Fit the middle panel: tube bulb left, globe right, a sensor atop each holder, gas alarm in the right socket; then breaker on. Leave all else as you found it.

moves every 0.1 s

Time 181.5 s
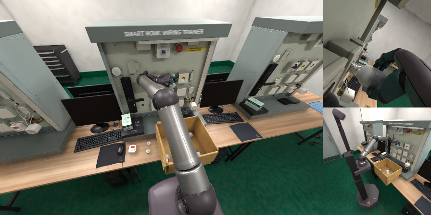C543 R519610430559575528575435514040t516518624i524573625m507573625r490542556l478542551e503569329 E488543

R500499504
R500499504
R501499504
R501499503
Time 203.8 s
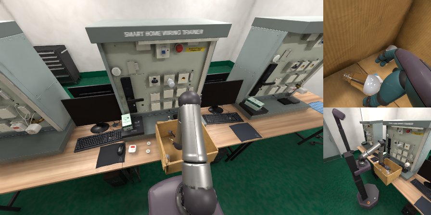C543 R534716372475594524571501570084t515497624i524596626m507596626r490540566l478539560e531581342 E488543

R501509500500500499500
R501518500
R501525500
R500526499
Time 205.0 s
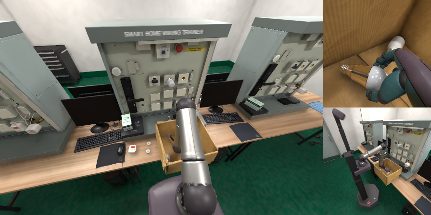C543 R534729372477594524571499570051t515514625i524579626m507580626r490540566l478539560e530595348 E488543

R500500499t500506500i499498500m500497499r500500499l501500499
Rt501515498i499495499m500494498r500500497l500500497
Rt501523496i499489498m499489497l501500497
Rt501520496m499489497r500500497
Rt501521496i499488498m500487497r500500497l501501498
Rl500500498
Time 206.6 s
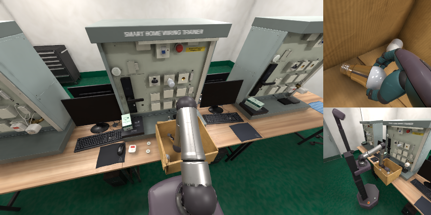C543 R534725372477594524571499570048t515516624i523578625m507579625r490542557l478542551e530592346 E488543

R500450499501501499500
R500441499502502499500
R500436498503502498500
R500433499503503497500
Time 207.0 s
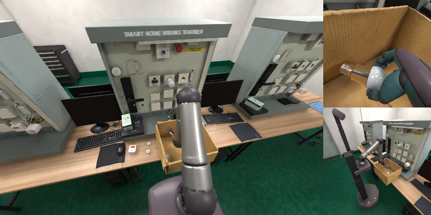C543 R534704373479594527573496569048t515516624i523578625m507579625r490542556l478542551e527573337 E488543

R500433500503504496500
R501433503504505495500
R503435507505505495500
R505437512506506494500
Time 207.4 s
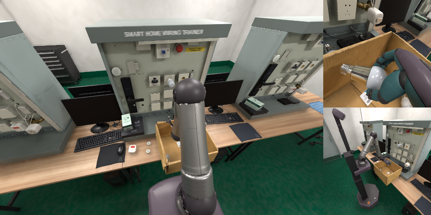C543 R535680375487594533576488564048t515516624i523578625m507579625r490542556l478542551e521553318 E488543

R507439517507508493500
R508441522508509491500
R511443528510510490500
R513445532510511489500
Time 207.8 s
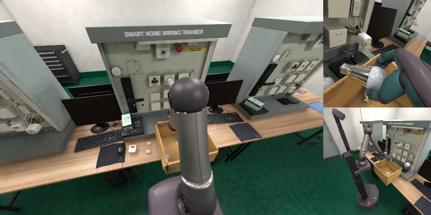C543 R538659384501590543580473553048t515515624i524578625m507579625r490542556l478542551e516544304 E488543

R515446534511512488500
R514447535511512488500
R515447536511512488500
R515447536511512488500
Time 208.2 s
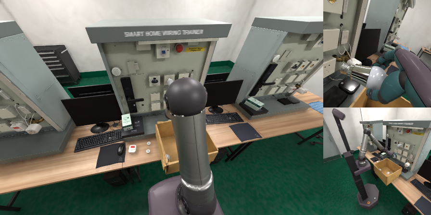C543 R544640397521583552582456537048t515515624i524578625m507579625r490542556l478542551e513543301 E488543

R515448536511512488500
R514449536511512488500
R512453536510510490500
R510457535509508491500
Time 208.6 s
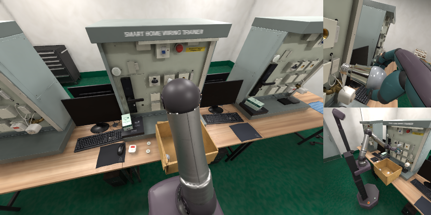C543 R550622410539572557579441519048t515515624i524578625m507579625r490542556l478542551e511546304 E488543

R506465533507506494500
R502472531505504496500
R498479530
R497484527
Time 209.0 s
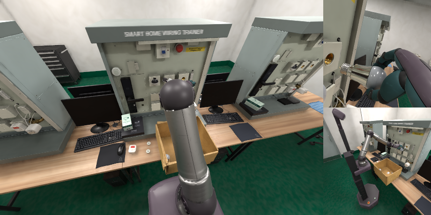C543 R550612422546567559576437513048t515515624i524578625m507579625r490542556l478542551e510549310 E488543

R497490518
R499495508
R500498501
hold
hold
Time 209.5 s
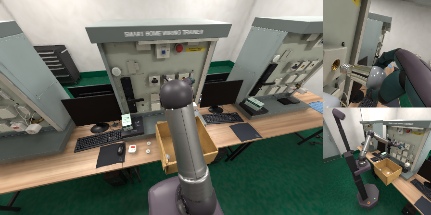C543 R550610426546566559576437513048t515515624i524578625m507579625r490542556l478542551e510551312 E488543

hold
R501499501
R502498502
R501498504
R501499504
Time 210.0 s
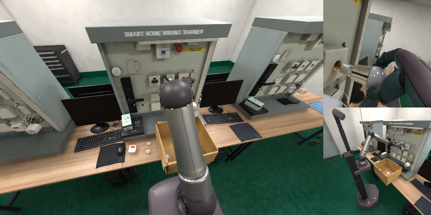C543 R550610427546567559576436513048t515515624i524578625m507579625r490542556l478542551e510551313 E488543

R500499505
R500499505
R500499504
R500499503
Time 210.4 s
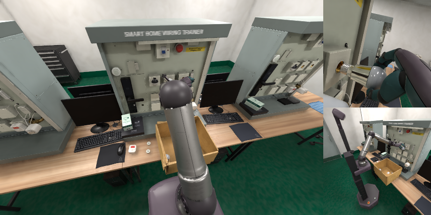C543 R549610429546567559576437513048t515515624i524578625m507579625r490542556l478542551e510553315 E488543

R500499503
R500499502
R500499502
R500499501
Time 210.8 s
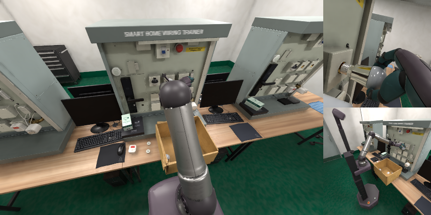C543 R549610430546567559576436513048t515515624i524578625m507579625r490542556l478542551e509553315 E488543

R500499502
R501499502
R501499503
R500499503
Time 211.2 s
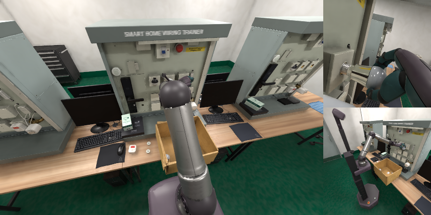C543 R549610431546566559576437513048t515515624i524578625m507579625r490542556l478542551e509554316 E488543

R500499504
R500499504
R500500504
R500500503
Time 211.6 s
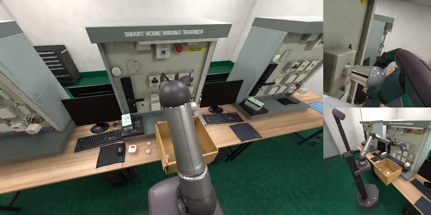C543 R549610433546566559576436512048t515515624i523578625m506579625r490542556l478542551e509555318 E488543

R501499499
R501500499500500500500
hold
hold
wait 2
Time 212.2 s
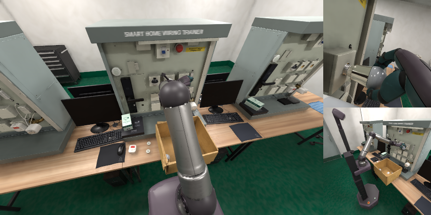C543 R548610433546566559576436512048t515515624i523578625m506579625r490542556l478542551e509555318 E488543

R502499499500500502500
R503499500498500510500
R504498500496500520500
R506498500493500530500
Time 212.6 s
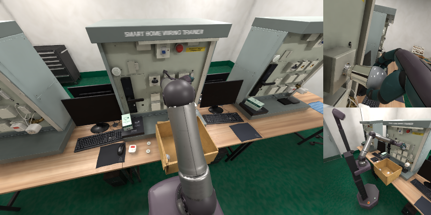C543 R549610433539572557582445513048t515515624i524578625m507579625r490542556l478542551e513553317 E488543

R507497500492500536500
R507498501493499536500i499490499m499489498r499501500
R506498501494499532500t501517497i499493499m499492499
R504499500496498520500t500506500i500498500m500497500r500501500
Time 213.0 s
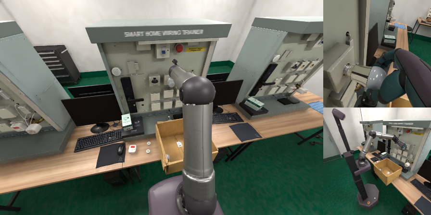C543 R549610433502586550598488516048t515515624i523578625m506579625r490543556l478542551e525549314 E488543

R503499498498498509500t500499500i500501500m501501500r501499500
R501500498502498500500t500497500i500503500m501503500
R500500497506499495500t500496500i500505500m500505500
R500501496512498489500t500484499i500517500m500518500r499500503l501499504
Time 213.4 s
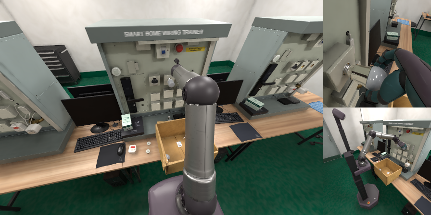C543 R549610433501585553598488518057t515511625i524582625m507583625r491542556l478542551e527548312 E488543

R499501495517497483500i500514500m500514500r499499504l500499503
R498503495521495476500t500490500m500509500r500498508l501498506e459502494
R497504495524494471500i500502500l500499503e449510501
R497505496525491464500e437523510
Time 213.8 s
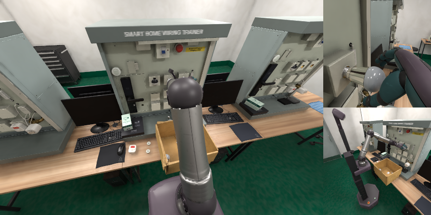C543 R550610432520565573588455516082t515498624i524595625m507595625r490540564l478539556e515548310 E488543

R497504496525489458500t500501500r500500502l500500502e438536521
R497503497524487453500r500500502e447547532
R498503498523484450500
R499505498521481448500l500500502
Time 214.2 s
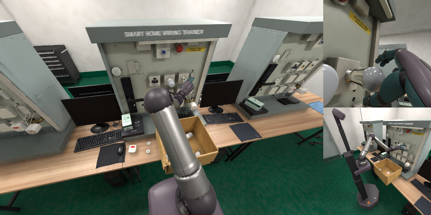C543 R550610432534532589553416510081t515499624i524595625m507595625r491540566l478539558e497562319 E488543

R501506498519479446500
R502505498515479445500l501500501
R503504498512479445500e510574546
R504503498508479444500e519569540
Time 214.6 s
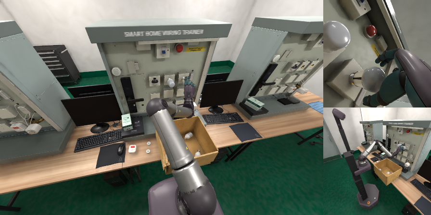C543 R549610432515494599479402497081t515499624i524595625m507595625r491540566l479539559e494586336 E488543

R505503498505479444500e526562534
R505502499502482443500e529553527
R505501499501486443500
R503499499501490442500
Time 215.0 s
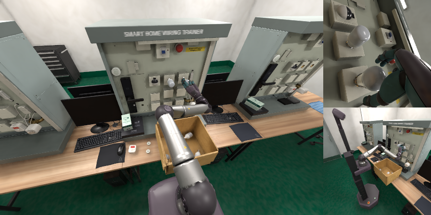C543 R549611432491491599428431488081t515499624i524595625m507595625r491540566l479539559e503605346 E488543

R502499498502493443500t500502500i500498500m500498500
R501499498504496443500t500504500
R501499498506498444500t500501500i500499500m500499500e509530505
R501499499508499445500t500505500i500497500m500497500
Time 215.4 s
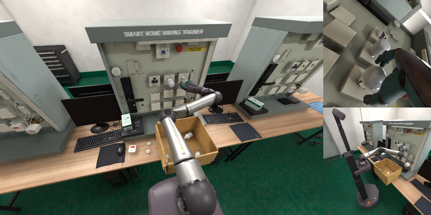C543 R549611432482499598402495482076t515502624i524593625m507593625r491540566l479539559e508615348 E488543

R500499499509499446500t500501500i500499500m500499500
R499499499510499447500t500506500i500497500m500497500
R500499498510500449500t499500500e498533498
R500499499509500459500m500499500
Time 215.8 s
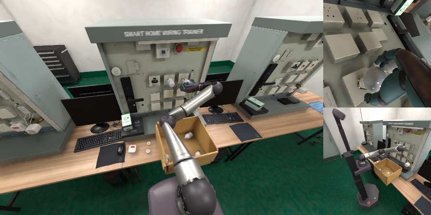C543 R550611432481501598425564485070t515505624i524590625m507590625r491540566l479539559e508626349 E488543

R500499499507500471500
R500499499504500484500t500499500
hold
R500499499500500498500
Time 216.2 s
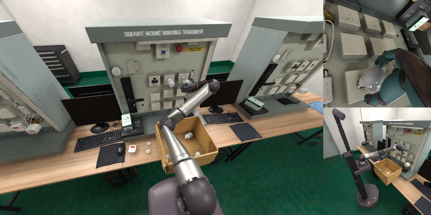C543 R549611432481500598440579488071t515504625i524590625m507591625r491540566l479539559e508632348 E488543

hold
hold
R501499498500500503500t500502500i500497500m500498500
R501499498499500507500t500511500i500488500m500488500
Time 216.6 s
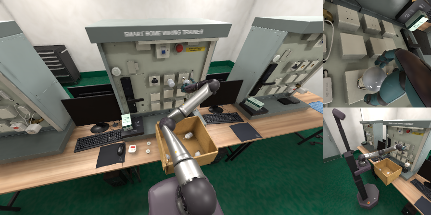C543 R549611432481500598438578488069t515505625i524588625m507590625r491540566l479539559e508631348 E488543

R501499498498500511500t500511500i500488500
R501499499497500517500t500511500i500488500m500488500
R501499499494500534500t500509500i500499500m500495500
R501498499490500552500t501501500i500499500m500499500e502469502
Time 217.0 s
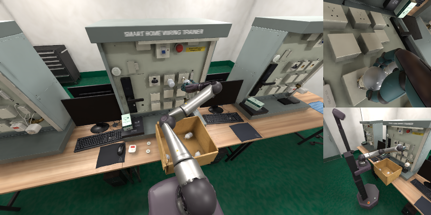C543 R550611432481500598424563485051t514513625i524579626m507580626r491540566l479539559e508627348 E488543

R501498499487500564500t502506499i499496499m499496498r499501498l500500498
R501499499486500567500t502511498i499492499m499492498r500500497
R500499499486500568500t501512498l500500497e499467498
R500499498487500568500t500513498i499490499m500490498r500500497
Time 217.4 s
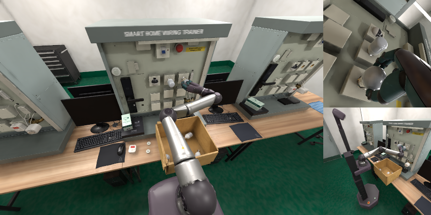C543 R549611432481500598405475482050t516514624i524579625m506579625r490540563l479540557e508614348 E488543

R501499498487500568500r500500497l501500498
R501498498487500568500r500500497l501501498
R501499498486500568500t500514498m500492498r500500497l501501498e491459488
R501499498486500568500i499492499l500500498
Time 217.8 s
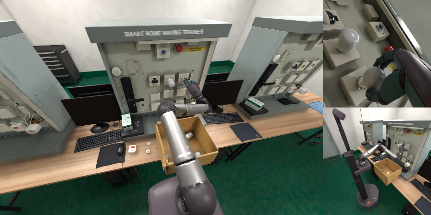C543 R549611432481500598448415490050t516513624i524578625m507578625r491540560l479540555e506600345 E488543

R501499499486500568500r500501497l500500498
R502499499486500568500
R502499498486500568500e499443472
R502499498486500568500t499515499r499501498l500501499
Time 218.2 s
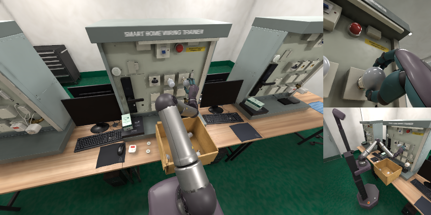C543 R550611432481500598530405506050t516513624i524577625m507578625r491541558l479540553e505581337 E488543

R501500498486500568500
R501500498486500568500
R501500499485500568500t501516498i499494499r500502499l500501499e521446456
R502500499485500568500
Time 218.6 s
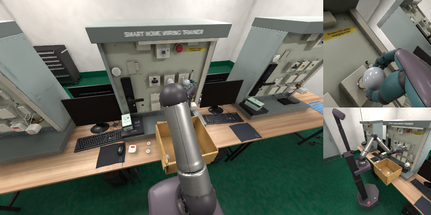C543 R549611433481499598594472518049t514513624i524577625m507578625r490542556l478542551e510560324 E488543

R501500498485500568500
R501500498486500565500t501512499i499495500m500495499
R501499498489500548500t500504500i500498500m500498500
R501499498493500527500t500498500i500501500m500501500r500499500
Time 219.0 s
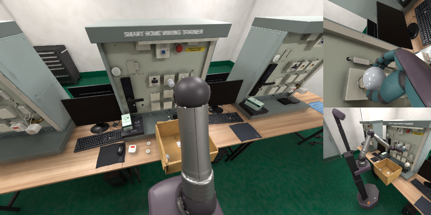C543 R549611433481499598589543517051t514513624i525578626m507579626r490543556l478542551e520547310 E488543

R501499499498500501500t500496500i500503500m500502500
R501499499503500481500t500494500i500504500m500504500
R502500499507500459500t500491500i499511500m500510500r500500503l500500503
R501500499511500444500t501494500i499509500r500499504l501498505e471530534
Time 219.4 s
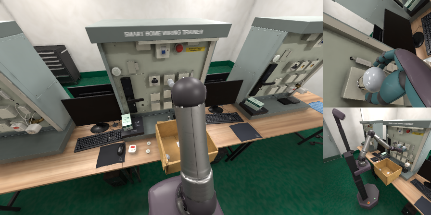C543 R550611433481501598597518518066t514505625i524586626m507587626r490542557l478542552e518549312 E488543

R501500499513500434500m500505500r500498507l501497505
R500499499515500431500r500499505l501498504
R500498499516500430500r500500504l500500503
R500499499516500430500r500500502l500500502e478562545
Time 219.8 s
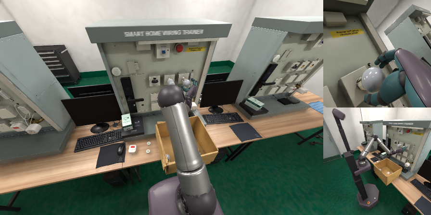C543 R550611432482501598577437515071t515504624i524590626m507589626r490541564l479540558e508564326 E488543

R500499499515499430500r500500502l500500502
R499500499515499430500r500500502
R500500499515499430500e498563533
R500500498515499430500
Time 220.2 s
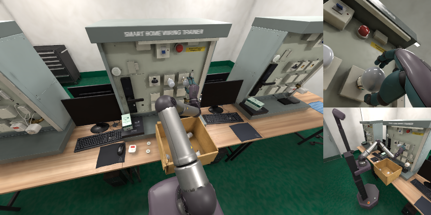C543 R550610432482501598502400501071t515504624i524590626m507589626r490541566l479539559e504585339 E488543

R500500498515499430500
R500500498515499430500e510552519
R500501499515499430500
R500501499514499431500
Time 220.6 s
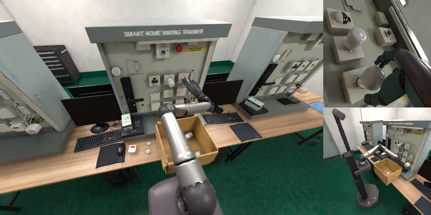C543 R550610432482500598425436486071t515504624i524590626m507589626r490541566l479539559e506603346 E488543

R499500499514499431500e509540509
R500500499514499432500
R500500499514499432500
R500499499514499432500
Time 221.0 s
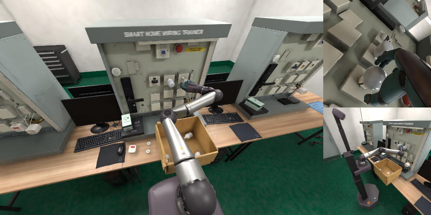C543 R550611432481500598403517482071t515504624i524590626m507589626r490541566l479539559e509617349 E488543

R500499499514500431500e498541499
R499498499513500436500t500506500i500495500m499494500
R499499499509500458500t500512500i500489500m499488500
R499498498504499484500t500512500i500489500m500488500
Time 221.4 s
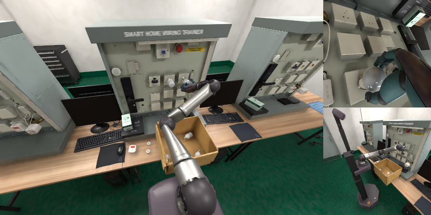C543 R549611432481500598436576487055t515511625i524582626m506581626r490541566l479539559e508630348 E488543

R501498498500500504500t500511500i500489500m500489500
R501499499497500516500t500498500i500499500m500500499
R501499499493500534500t501504500i500499500m500497499e503481502
R501499499490500552500t502510499i499496499m500494498r500500497l500500498
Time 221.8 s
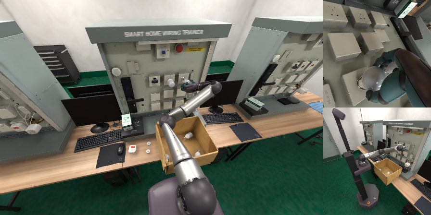C543 R549611432481500598419556484052t514512625i524580626m506579625r490541566l479539559e508627348 E488543

R502499499487500564500t502515498i499493499m500492498
R501499499486500568500l501500497
R501499499486500569500t502514498i499491499m500490498r500500497e500465498
R501499498486500569500l501501498
